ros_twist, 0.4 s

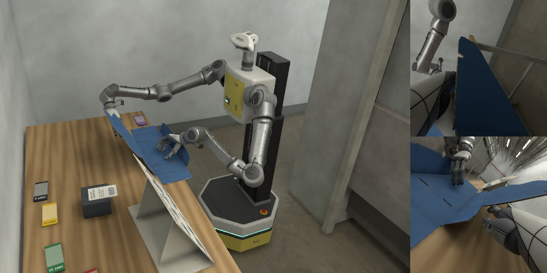R 753 -176 26, 6 25 -97, -9 97 25, 40, tips 30 104 101, 29 155 104, 5 167 110, -19 156 105. L 564 94 19, 64 -4 -76, -6 99 -11, 59, tips 12 -13 134, 25 -88 136, 7 -89 135, -11 -90 132. Base. Camera 1030 1543 1009, -38 -78 -50, -91 41 5

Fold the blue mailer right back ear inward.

right_twist: {linear: {x: 0.006, y: -0.012, z: -0.007}, angular: {x: 0.02, y: -0.02, z: 0.02}}
right_gripper: {position: 0.040}
right_thumb: {thumb_x: 0.000, thumb_y: 0.000, thumb_z: 0.000}
right_index: {index_x: 0.000, index_y: 0.000, index_z: 0.000}
right_middle: {middle_x: 0.000, middle_y: 0.000, middle_z: 0.000}
right_ring: {ring_x: 0.000, ring_y: 0.000, ring_z: 0.000}
left_twist: {linear: {x: 0.000, y: 0.000, z: 0.000}, angular: {x: 0.00, y: 0.00, z: 0.00}}
left_gripper: {position: 0.060}
left_thumb: {thumb_x: 0.000, thumb_y: 0.006, thumb_z: -0.001}
left_index: {index_x: 0.000, index_y: -0.003, index_z: -0.001}
left_middle: {middle_x: 0.000, middle_y: 0.000, middle_z: 0.000}
left_ring: {ring_x: 0.000, ring_y: 0.000, ring_z: 0.000}
cmd_vel: {linear: {x: 0.000, y: 0.000}, angular: {z: 0.000}}
